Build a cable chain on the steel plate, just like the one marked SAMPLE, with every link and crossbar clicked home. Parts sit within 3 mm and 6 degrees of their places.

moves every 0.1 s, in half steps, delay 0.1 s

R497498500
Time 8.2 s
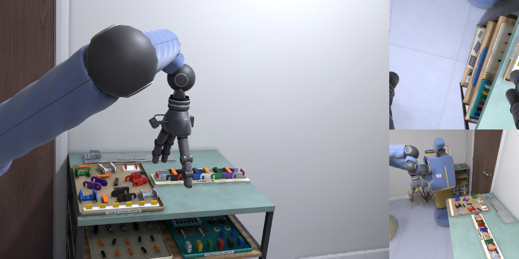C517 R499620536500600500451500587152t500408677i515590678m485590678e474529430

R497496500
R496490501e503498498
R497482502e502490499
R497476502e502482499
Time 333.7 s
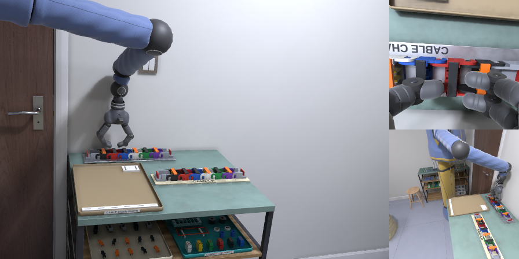C517 R429667703496600499405496468024t500476659i515523660m485523660e472534614

R497462500
R496482498
hold
hold
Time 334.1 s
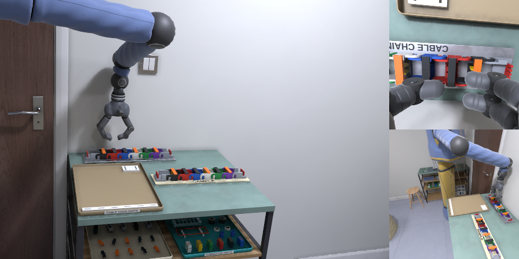C517 R429659702496600499405496468024t500476659i515523660m485523660e473529614

hold
hold
R497496500t500498503i500503503m500503503
Rt500485513i500517513m500517513
Rt500462520i500541520m500541520
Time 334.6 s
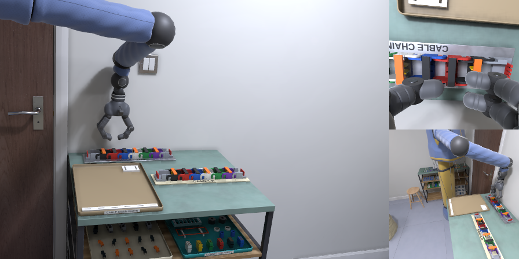C517 R429659702496600499405495468028t500474661i515525662m485525662e473529614

Rt500446515i500554514m500554514
Rt500453505i500547504m500547504
Rt500471498
Rt500487497i500512498m500512498
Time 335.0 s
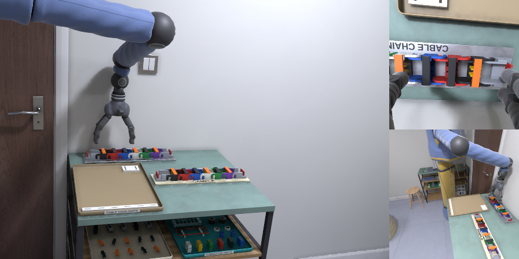C517 R429659703496600499405495468144t500416679i515583680m485583680e473529614

hold
Rt500498499
R497498500500504500500t500507500i500492500m500492500
R494498499500512500500t500511500i500488500m500488500
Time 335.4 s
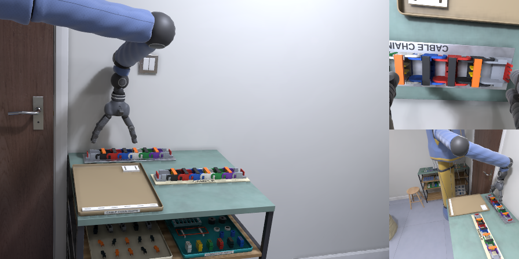C517 R429659703496600499405495469152t500409677i515590679m485590679e473529614

R490496497502524499500t500511499i500490499m500490499
R487496493500540497500t500508499i500491499m500491499
R482498489499556498500t500506499i500490499m500490499
R477498487499568498500t500506500i500489500m500489500
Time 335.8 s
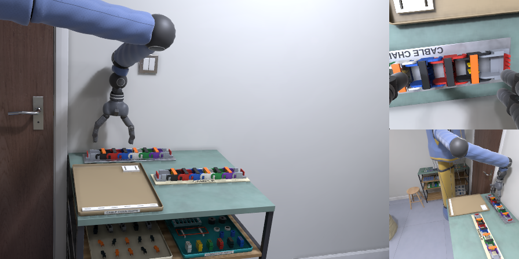C517 R427658702496600500401496490129t500423677i515575678m485575678e474530612

R476498485500576497500t500506500i500488500m500488500e502524489
R476498488500580497500t500507500i500488500m500488500e500520493
R475498487499580498500t500508500i500488500m500488500
R476496488499578498500t500508500i500488500m500488500e499510498
